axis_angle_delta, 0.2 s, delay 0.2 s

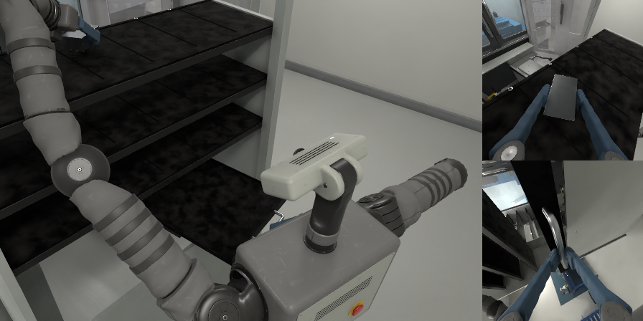R 337 -184 912, 57 77 -29, -31 -12 -94, 11. L 674 239 1547, 62 -52 -59, -65 -76 0, 51. Camera -303 462 1925, 62 -47 -62, -56 -83 6

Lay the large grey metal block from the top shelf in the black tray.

right position: -0.1 0.0 -0.1; gripper: 0.0
left position: -3.4 3.2 2.2; rotation: 0.12 0.28 0.95 0.1; gripper: 4.2
